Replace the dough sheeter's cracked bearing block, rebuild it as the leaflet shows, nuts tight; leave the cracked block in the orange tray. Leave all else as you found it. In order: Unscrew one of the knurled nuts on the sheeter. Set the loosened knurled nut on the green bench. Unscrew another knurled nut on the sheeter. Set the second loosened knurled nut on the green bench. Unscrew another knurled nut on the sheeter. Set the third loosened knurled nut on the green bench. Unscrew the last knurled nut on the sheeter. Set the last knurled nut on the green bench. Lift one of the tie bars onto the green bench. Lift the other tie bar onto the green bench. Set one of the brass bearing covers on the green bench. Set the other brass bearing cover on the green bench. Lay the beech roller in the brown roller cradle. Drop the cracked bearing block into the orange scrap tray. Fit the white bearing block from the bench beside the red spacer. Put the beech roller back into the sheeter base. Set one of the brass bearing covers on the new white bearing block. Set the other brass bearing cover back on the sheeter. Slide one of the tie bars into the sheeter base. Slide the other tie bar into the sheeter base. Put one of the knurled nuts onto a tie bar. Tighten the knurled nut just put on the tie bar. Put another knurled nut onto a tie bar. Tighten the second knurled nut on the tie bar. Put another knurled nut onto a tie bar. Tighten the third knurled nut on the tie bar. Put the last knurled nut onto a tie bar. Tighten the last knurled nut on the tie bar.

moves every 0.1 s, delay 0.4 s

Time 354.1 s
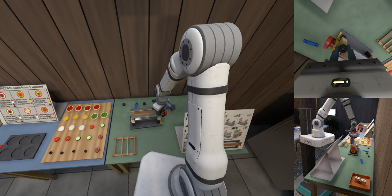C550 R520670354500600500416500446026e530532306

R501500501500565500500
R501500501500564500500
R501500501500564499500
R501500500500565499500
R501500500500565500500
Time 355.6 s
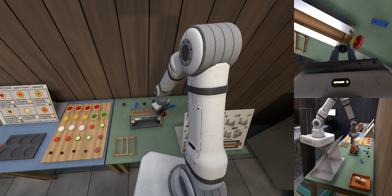C550 R520670354500600500578500562035e530532306

R500500500500436500500
R500499499500435500500
R500499499500435500500
R501500500500435500500
R501500500500436500500
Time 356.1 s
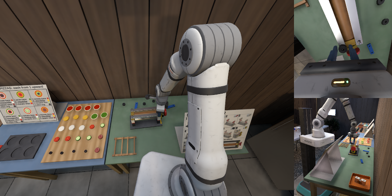C550 R520670354500600500504500600036e530532306

R500500500500436500500
R500500500500436500500
R500500500500435500500
R500500500500435500500
R500500500500436500500
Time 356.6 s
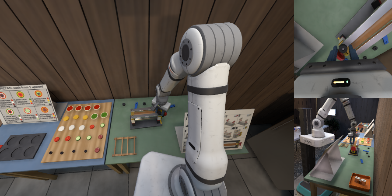C550 R520670354500600500407500537036e530532306

R500500500500436500500
R500500500500435500500
R500500500500435500500
R500499500500436500500
R500499500500436500500
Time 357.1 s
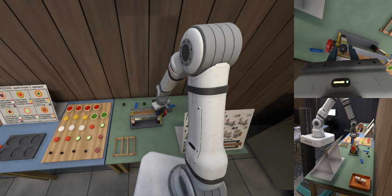C550 R520670354500600500426500433036e530533306

R500500500501436500500
R500500499501435500500
R500500499500435500500
R500499500500436500500
R500500501500440500500
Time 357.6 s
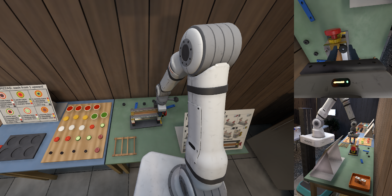C550 R520670354500600499528500404036e530533306

R500500500500460500500
R500500500500483500500
hold
hold
R500500500500512500464
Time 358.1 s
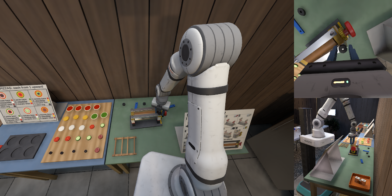C550 R520670354500600500596500471036e530532306

R500500500500526500500
R500500499500543500500
R500499499500556500500
R500499499500563500500
R500499499500564500500
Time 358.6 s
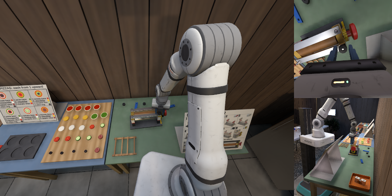C550 R520670354500600500597500476036e530533306

R500500500500564500500
R500500500500565500500
R500500500500565500500
R500500500500564500500
R500500500500564500500
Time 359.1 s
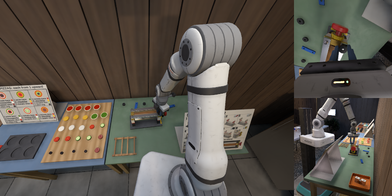C550 R520670354500600500533500406027e530532306

R500500500500565500500
R500500500500565500500
R500500500500564500500
R500500501500564500500
R500500501500565500500
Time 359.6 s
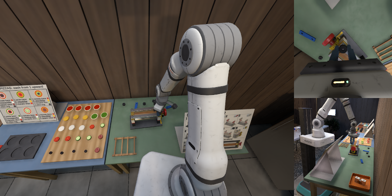C550 R520670354500600500430500429027e530532306

R500500501500565500500
R500500501500565500500
R501500501500564500500
R501500501500564500500
R501500501500565500500
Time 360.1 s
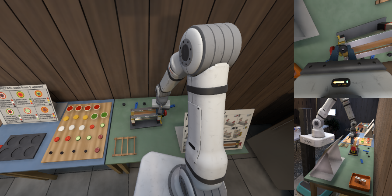C550 R520671354500600500405500532027e530533307

R501500500500565500500
R501500500500565500500
R501500500500564500500
R501500500500564500500
R501500500500559500514
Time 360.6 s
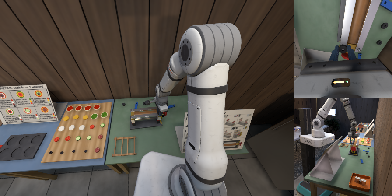C550 R520671354500600500476500597027e530533307

R501500500500529500509
R501500499500492500500
R501500499500461500500
R500499500500444500500
R500499500500437500500
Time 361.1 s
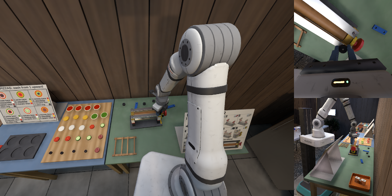C550 R520671354500600500575500566027e530533307

R500500500500436500500
R500500500500436500500
R500500500500435500500
R500499500499435500500
R500500500499436500500
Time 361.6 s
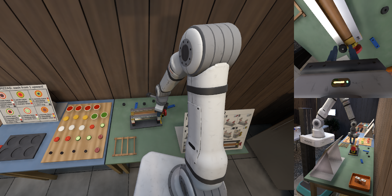C550 R520670354500600500515500599036e530533306

R500500501500436500500
R500500500500435500500
R500499499500435500500
R500500499500436500500
R500500500500436500500
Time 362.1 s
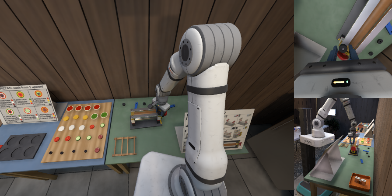C550 R520671354500600500418500557036e530533307

R500500500500436500500
R500500500500435500500
R500500500500435500500
R500500500500436500500
R500500500500436500500
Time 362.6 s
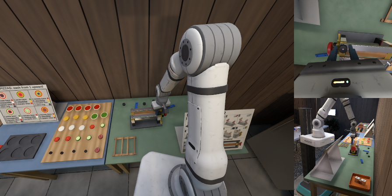C550 R520671354500600500413500451036e530533306

R500500500500436500500
R500499500500435500500
R500499500500435500500
R500500500500435500500
R500500500500436500500
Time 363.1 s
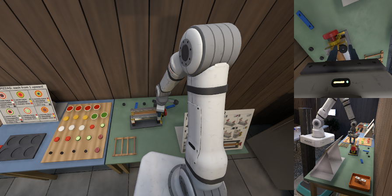C550 R520671354500600500506500400036e530533307

R500500500500440500500
R500499500500460500500
hold
hold
hold
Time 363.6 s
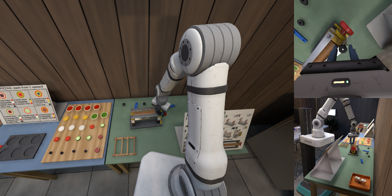C550 R520671354500600500592500461036e530533307

R500500499500512500464
R500500499500525500500
R500500499500543500500
R500500499500556500500
R500500500500563500500
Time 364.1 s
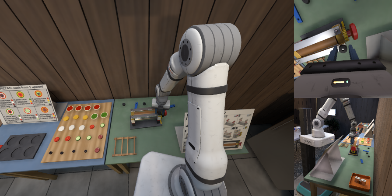C550 R520670354500600500599500484036e530533306

R500500500500564500500
R500500500500564500500
R500500499500565500500
R500500499500565500500
R500500499500565500500
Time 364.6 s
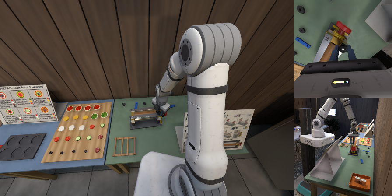C550 R520671354500600500562500422027e530533306

R500500499500564500500
R500500499500564500500
R500500499500564500500
R500500499500565500500
R500500499500565500500
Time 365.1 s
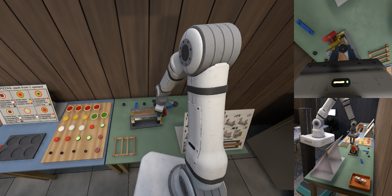C550 R520671354500600500447500415027e530533306

R500500499500564500500
R500500499499564500500
R500500499499565500500
R500500499500565500500
R500500499500564500500
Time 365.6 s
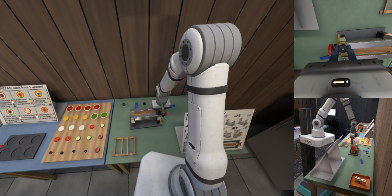C550 R520671354500600500400500499027e530533306

R500500499500564500500
R500500499500565500500
R500500499500565500500
R500500499500565500500
R500501499500564500500
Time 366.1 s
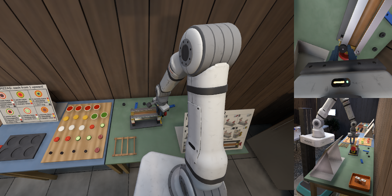C550 R520671354500600500465500594027e530533306

R500501499500558500514
R500501499500528500509
R500501499500493500500
R500500500500461500500
R500499500500444500500
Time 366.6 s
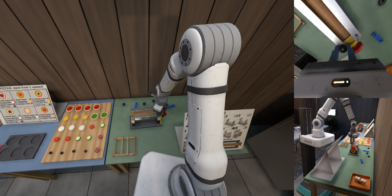C550 R520671354500600500561500579027e530533306

R500499500500437500500
R500500500500436500500
R500500500500436500500
R500500500500435500500
R500499500499435500500
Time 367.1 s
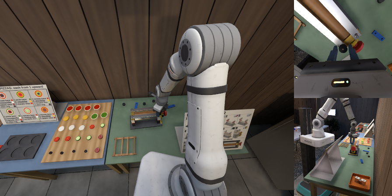C550 R520671353500600500546500589036e530533306

R500499500499435500500
R500500500500436500500
R500500500500436500500
R500500500500436500500
R500500500500435500500
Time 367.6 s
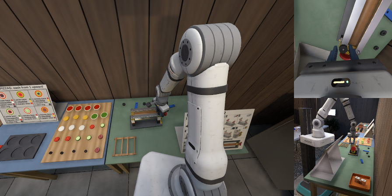C550 R520671354500600500441500580036e530533307

R500500500500435500500
R500500500500436500500
R500499500500436500500
R500500500500436500500
R500500500500435500500
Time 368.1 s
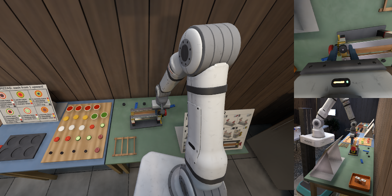C550 R520671354500600500404500471036e530533307

R500500500500435500500
R500500500500436500500
R500500500500436500500
R500500500500436500500
R500500500500435500500
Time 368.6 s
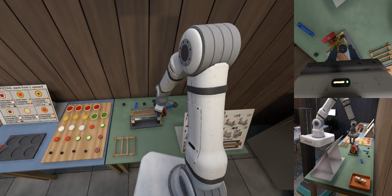C550 R520671354500600500484500401036e530533307

R500500500500435500500
R500500500500440500500
R500500500500461500500
R500499500500483500500
hold
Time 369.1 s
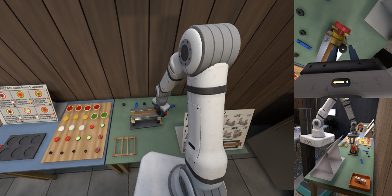C550 R520671354500600500575500433036e530533307

hold
hold
R500500500500512500464
R500500499500526500500
R500500499500543500500
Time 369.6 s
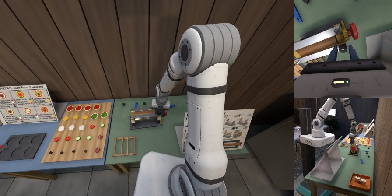C550 R520671354500600500599500485036e530533307

R500500500500554500500
R500500500500561500500
R501500500500563500500
R501500500500563500500
R501500500500563500500
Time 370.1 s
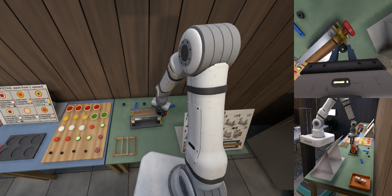C550 R520671354500600500584500446026e530533307

R501500499500563500500
R501500499500563500500
R501500499500563500500
R501500499500563500500
R501500498500563500500
